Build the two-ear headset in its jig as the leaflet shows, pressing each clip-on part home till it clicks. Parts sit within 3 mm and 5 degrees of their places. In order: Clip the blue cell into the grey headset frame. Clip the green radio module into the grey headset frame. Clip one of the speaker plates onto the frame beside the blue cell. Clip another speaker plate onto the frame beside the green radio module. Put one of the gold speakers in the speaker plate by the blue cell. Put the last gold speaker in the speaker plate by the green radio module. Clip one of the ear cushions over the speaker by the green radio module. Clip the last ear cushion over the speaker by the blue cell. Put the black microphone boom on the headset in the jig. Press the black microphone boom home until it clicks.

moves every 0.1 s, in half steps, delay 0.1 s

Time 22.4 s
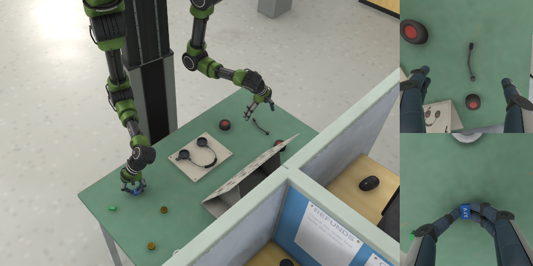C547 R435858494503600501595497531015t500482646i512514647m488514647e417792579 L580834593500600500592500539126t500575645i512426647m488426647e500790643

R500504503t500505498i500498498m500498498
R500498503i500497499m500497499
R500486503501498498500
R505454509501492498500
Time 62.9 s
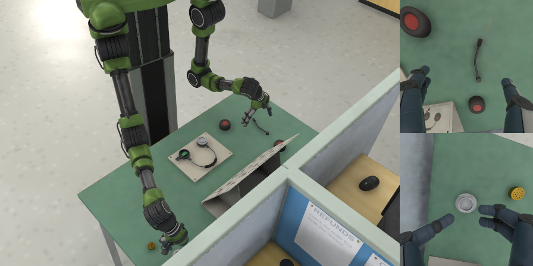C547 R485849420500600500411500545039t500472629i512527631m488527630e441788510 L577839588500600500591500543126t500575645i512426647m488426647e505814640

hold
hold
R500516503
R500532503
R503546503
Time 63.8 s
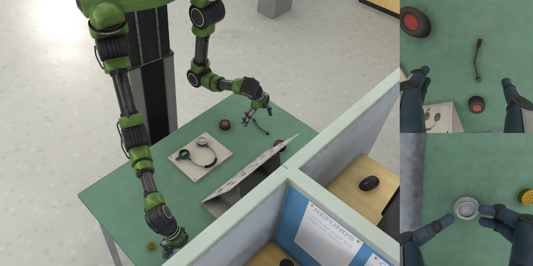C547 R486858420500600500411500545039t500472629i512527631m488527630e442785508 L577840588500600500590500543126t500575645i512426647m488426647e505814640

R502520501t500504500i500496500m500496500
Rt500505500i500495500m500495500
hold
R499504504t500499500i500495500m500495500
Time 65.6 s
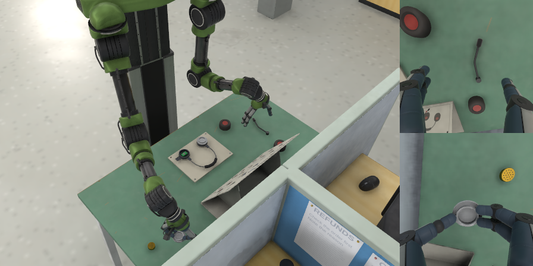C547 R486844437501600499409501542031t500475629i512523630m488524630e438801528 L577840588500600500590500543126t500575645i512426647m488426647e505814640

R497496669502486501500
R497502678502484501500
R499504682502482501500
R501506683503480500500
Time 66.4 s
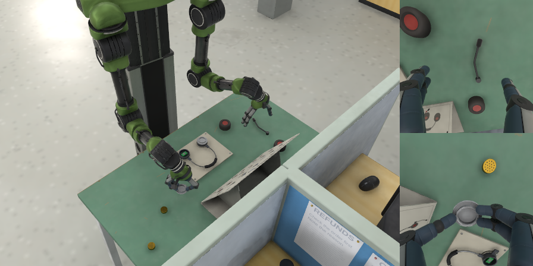C547 R488844497500600499402500521031t500475629i512523630m488524630e423814569 L577840588500600500590500543126t500575645i512426647m488426647e505814640

R498502683503462500500
R496502682503458500500
R497504681503454500500
R499524666501452498500
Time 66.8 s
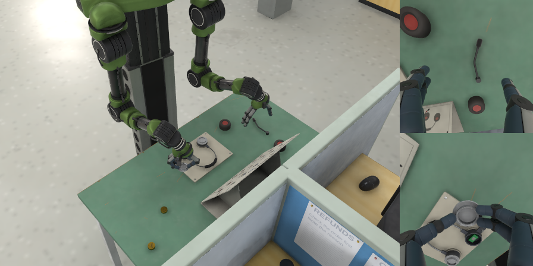C547 R488844523500600499400500502031t500475629i512523630m488524630e409813582 L577840588500600500590500543126t500575645i512426647m488426647e505814640

R501544645501456498500
R500556599503468500500
R501550555503482500500
R500534521
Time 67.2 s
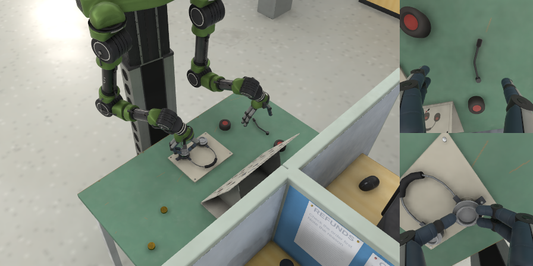C547 R488850545500600499402500479031t500475629i512523630m488524630e398811585 L577840588500600500590500543126t500575645i512426647m488426647e505814639

hold
hold
R499502502
hold
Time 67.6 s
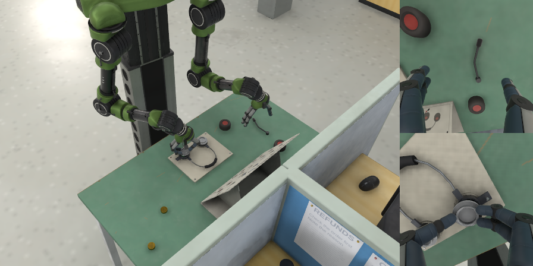C547 R488853546500600500403500477031t500475629i512523630m488524630e398811585 L577840588500600500590500543126t500575645i512426647m488426647e505814639

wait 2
R496502499501500498500
R494506498
R494510498503500500500
R496514499
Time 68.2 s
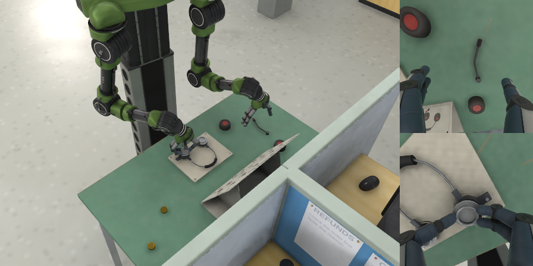C547 R488854546501600500403501477031t500475629i512523630m488524630e397811586 L577840588500600500590500543126t500575645i512426647m488426647e505814639

R497516500
R499518502
hold
hold
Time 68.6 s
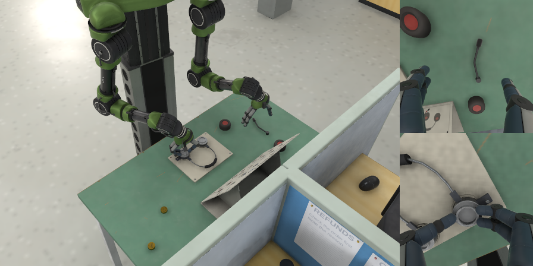C547 R488856546501600501403501477031t500475629i512523630m488524630e397811586 L577839588500600500590500543126t500575645i512426647m488426647e505814639

R497510500500500500500
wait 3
R497504500t500503499i500498500m500498500
R498500499t500500499i500499500m500499500
R500496500t500498500i500502500m500502500
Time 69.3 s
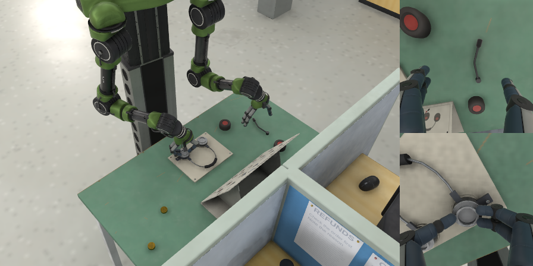C547 R488856546501600501403501477032t500475629i512523629m488524629e397811586 L577840588500600500590500543126t500575645i512426647m488426647e505814640

R500492500t500497500i500503500m500503500
R500484500t500496500i500505500m500505500
R497472497t500496500i500505500
R494448476500502500500i500504501m500503501
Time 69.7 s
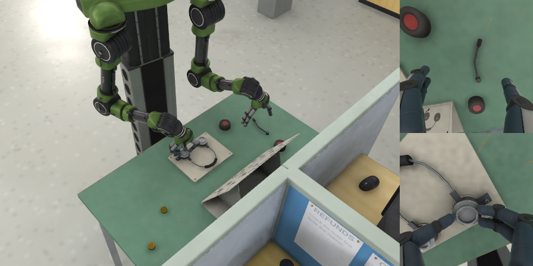C547 R488854546501600501403501477040t500471629i512527629m488528630e398811586 L577840588500600500590500543126t500575645i512426647m488426647e505814639

R486430449500506500500t500500501i500501501m500501501
R475436406500510500500t500503500i500498501m500499501
R464456368500514500500t500503500m500497500
R458480342499514502500t500501500i500499500m500498500
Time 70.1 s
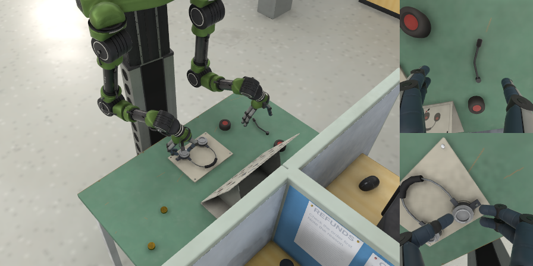C547 R484844533501600501402502482039t500472629i512527630m488528631e406812585 L577840588500600500590500543126t500575645i512426647m488426647e505814639

R454492331t500504499i500497499m500496499
R452498327t500501500i500499500m500499500
R452500324t500503499i500497499m500498499
R452498324499496502500t500499501i500500501m500501501
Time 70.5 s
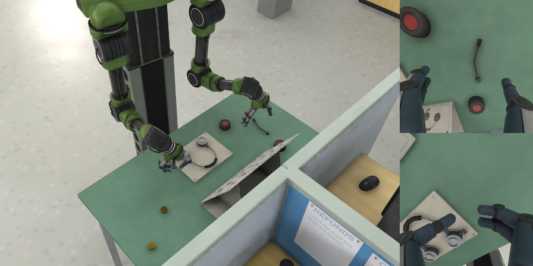C547 R477843506501600501401501486035t500474629i512526630m488525630e419814574 L577840588500600500590500543126t500575645i512426647m488426647e505814639

R453502325497492500500
R456522338496490502500
R462546359496490502500
R474564403499490502500
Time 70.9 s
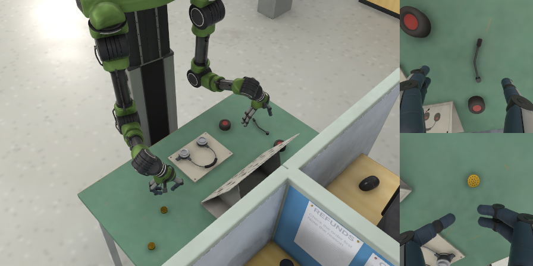C547 R469846478501600501402501481036t500473630i512526631m488526631e426813554 L577840588500600500590500543126t500575645i512426647m488426647e505814640

R485566446499490502500
R495548481
R500526497
hold
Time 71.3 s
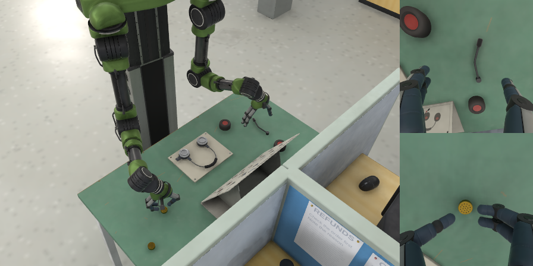C547 R467855471500600501403500477036t500473630i512526631m488526631e427811549 L577840588500600500590500543126t500575645i512426647m488426647e505814640

R500502503
hold
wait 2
R502512501
R502524501
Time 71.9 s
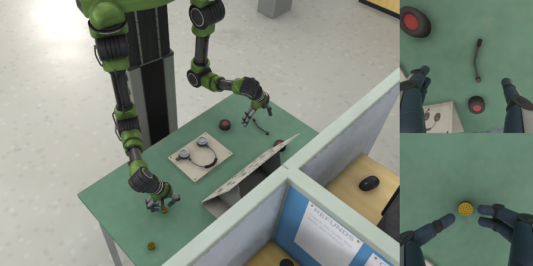C547 R467855471500600500403500477036t500473630i512526631m488526631e427811549 L577840588500600500590500543126t500575645i512426647m488426647e505814640

R503536500
R502536501
R502528501498500499500
R500518503t500504500i500495500m500495500
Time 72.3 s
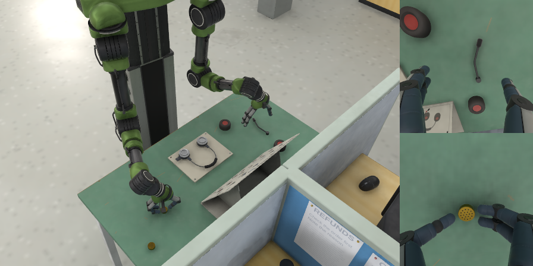C547 R468861471500600500403500477036t500473630i512526631m488526631e427811550 L577840588500600500590500543126t500575645i512426647m488426647e505814640

Rt500505500
R499502502t500505500i500495500m500495500
Rt500505500i500495500m500495500
Rt500505500i500495500m500495500
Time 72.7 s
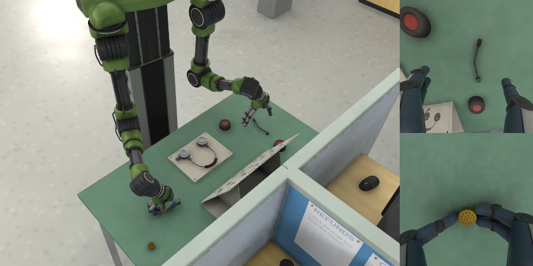C547 R468862471501600500403501477026t500478629i512521631m488521631e426812550 L577840588500600500590500543126t500575645i512426647m488426647e505814640

Rt500500501i500495500m500494500
Rt500501499i500499499m500499499
Rt500504498i500498498m500498498
Rt500507496i500497497m500497497
Rt500506497
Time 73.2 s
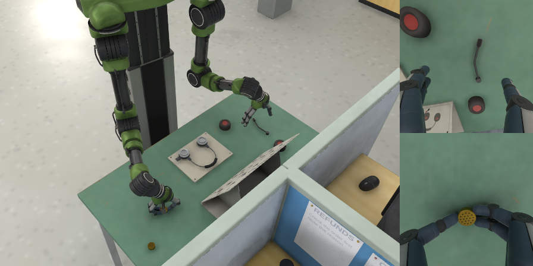C547 R468862471501600500403501477023t500480629i512519631m488519631e426812550 L577840588500600500590500543126t500575645i512426647m488426647e505814640

R497498500i500496498m500496498
R497492500
R499482502
R501448508500506500500
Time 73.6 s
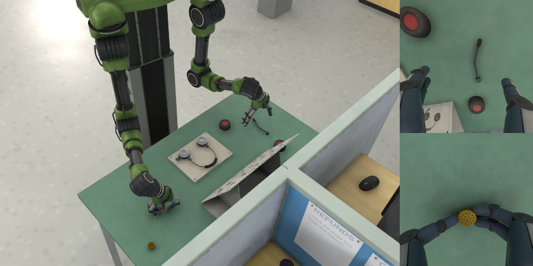C547 R468861471500600500403500477022t500480628i512519630m488519630e426812550 L577840588500600500590500543126t500575645i512426647m488426647e505814640

R508416522500510500500
R522398560500512500500
R540406602500512500500
R555436640500510500500
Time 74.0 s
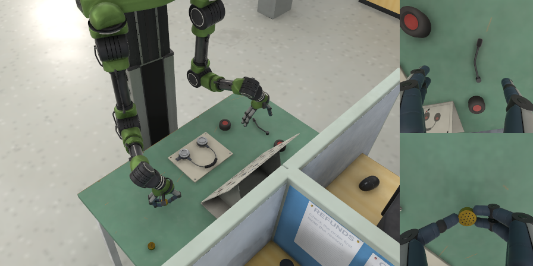C547 R471848478500600499401500483022t500480628i512519630m488519630e426813555 L577840588500600500590500543126t500575645i512426647m488426647e505814640

R565464662500508500500
R569486670
R568494671
R566498673
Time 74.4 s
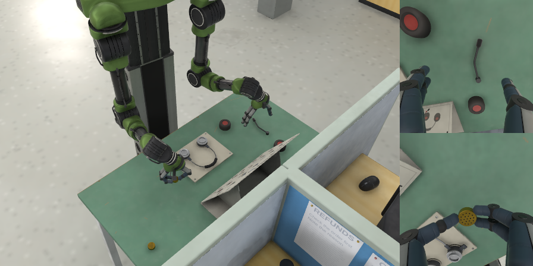C547 R483843505500600499401500486022t500480628i512519630m488519630e421814571 L577840588500600500590500543126t500575645i512426647m488426647e505814640

R566502673
R565502675501498498500
R564500673501494498500
R565498672503490497500
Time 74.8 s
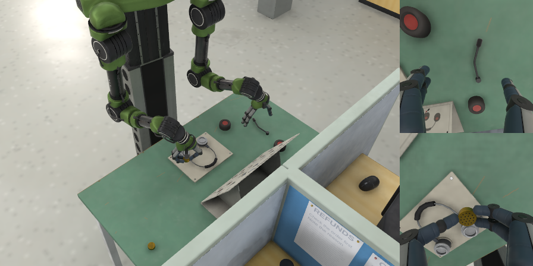C547 R494843532499600499401499485022t500480628i512519630m488519630e411814579 L577840588500600500590500543126t500575645i512426647m488426647e505814639

R567502669503488497500
R568518661503486497500
R563538646503488500500
R542548603
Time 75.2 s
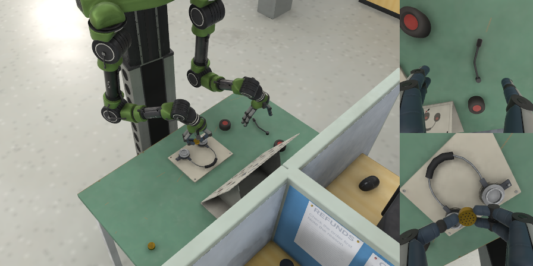C547 R505846558500600499402500479022t500480628i512519630m488519630e408814575 L577840588500600500590500543126t500575645i512426647m488426647e505814639

R522548558
R508534522
hold
R499506502
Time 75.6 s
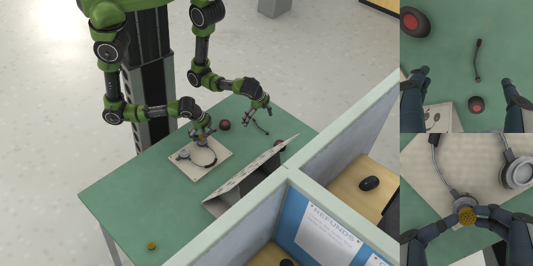C547 R508852566500600500403500477022t500480628i512519630m488519630e408814574 L577840588500600500590500543126t500575645i512426647m488426647e505814639

hold
hold
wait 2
R502506501
R503512503
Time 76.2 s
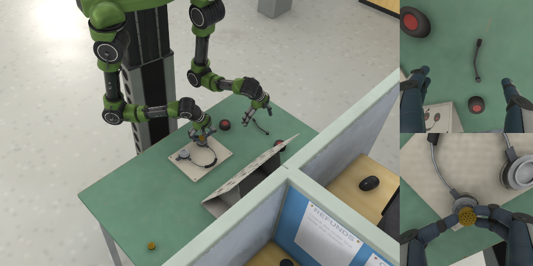C547 R508852565500600500403500477022t500480628i512519630m488519630e408814574 L577840588500600500590500543126t500575645i512426647m488426647e505814639

R505514504
R503512503
hold
hold
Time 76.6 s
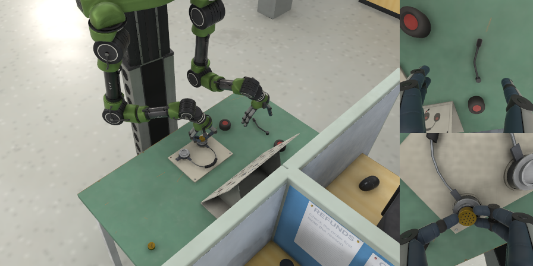C547 R509854566500600500403500477022t500480628i512519630m488519630e408814574 L577840588500600500590500543126t500575645i512426647m488426647e505814639

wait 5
R499502502t500502499i500497499m500498499
R500504500t500501500i500499500m500499500
R499502502t500498500i500502500m500502500
R499500502t500497500i500503500m500503500
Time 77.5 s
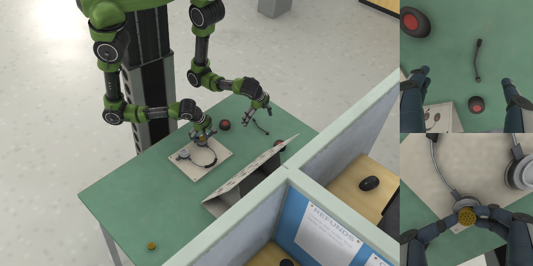C547 R509854566500600500403500477023t500479629i512519630m488520630e408814574 L577840588500600500590500543126t500575645i512426647m488426647e505814639

R499496502t500496499i500505500m500505500
R497494500t500497500
hold
R497494500i500502501
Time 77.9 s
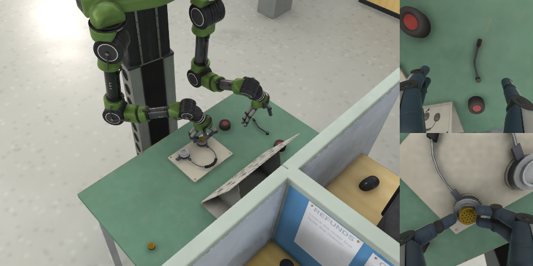C547 R509854566500600500403500477032t500475628i512524630m488524630e408814574 L577840588500600500590500543126t500575645i512426647m488426647e505814639

Rt500499501
R499498502m500501501
Rt500499501
hold
hold
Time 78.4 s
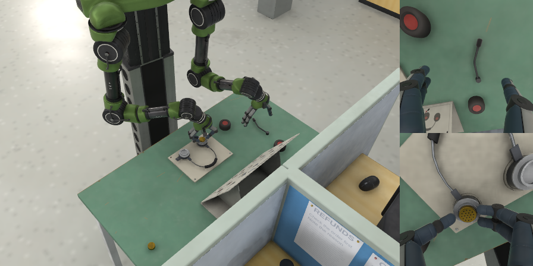C547 R509853566500600500403500477034t500474630i512525631m488525631e408814574 L577840588500600500590500543126t500575645i512426647m488426647e505814639

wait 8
R499494502 L462504508t500492500i500509500m500509500
R497484497 L423512514t500488500i500512500m500512500
R488460477498502499500 L373520524500498500500t500489500i500511500m500511500
R477440447498506499500t500499500i500501500 L345524529t500489499i500511499m500511499
R462444403498512499500 L338522531500502500500t500489500i500511500m500511500
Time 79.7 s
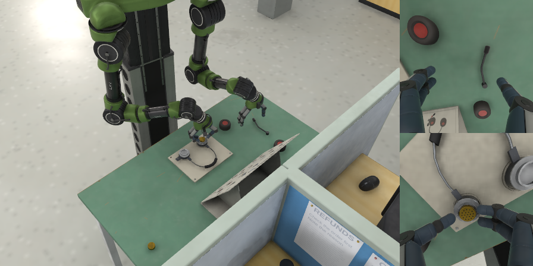C547 R509850564500600500403500478034t500474630i512525631m488525631e408814574 L564842591500600500590500543108t500563646i512438647m488438647e499811653

R451462365500516500500 L352520530499508502500t500489500i500511500m500511500
R442482342500520500500 L390526525499510502500t500488500i500512500m500512500
R438492334500520500500 L428534518500508503500t500489497i500511497m500511497
R435496328499518502500 L464530509500506503500t500494500i500505500m500505500
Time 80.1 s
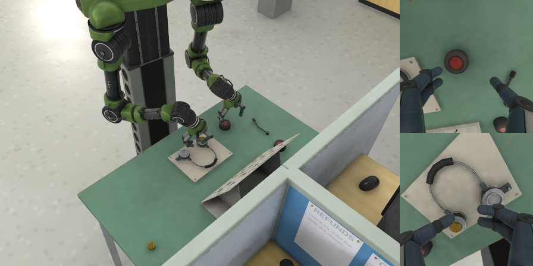C547 R501844543501600500401501486036t500473630i512526631m488525631e410814578 L542846596501600500592499540079t500549646i512453647m488453647e503805671

R434496327499514502500 L483518504t500498500i500502499m500502499
R432496323499510502500 Lt500498499i500501499m500501499
R432496323499508502500 L497502500t500498498i500502498m500502498
R435498323
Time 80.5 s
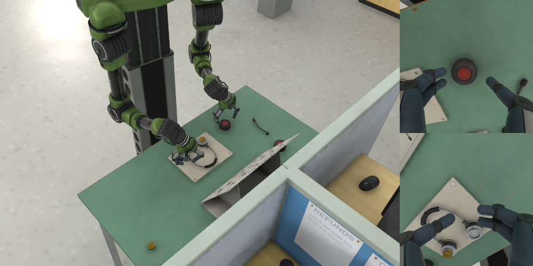C547 R488843512501600501400501495036t500473630i512526631m488525631e419814574 L539849597500600500593500538068t500543644i512458644m488458644e504804673

R437502322497500500500
R439500324497496500500
R438498325497494500500
R436496327499492502500
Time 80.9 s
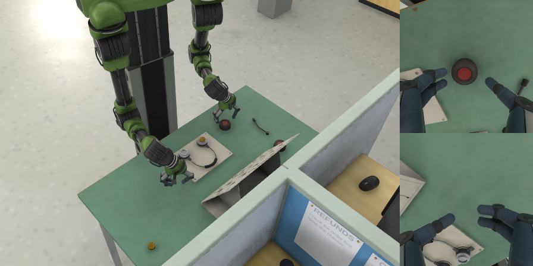C547 R479843487501600501400501494036t500473630i512526631m488525631e427813557 L539849596500600500593500538068t500543643i512458644m488458644e504804673

R437496330499490502500
R435496331499488502500
R436494334497486500500
R438498344497488500500
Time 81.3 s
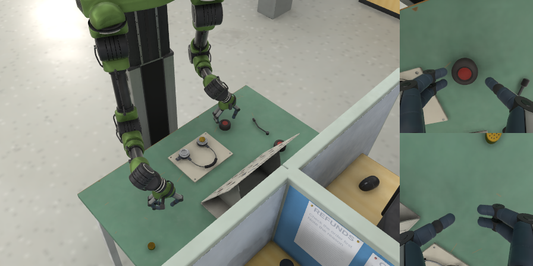C547 R469843458501600501401501489036t500473630i512526631m488525631e429806534 L539849596500600500593500538068t500543643i512458644m488458644e504804673

R445506357497488500500
R456530385497490500500
R467550412497490500500
R478562448499490502500
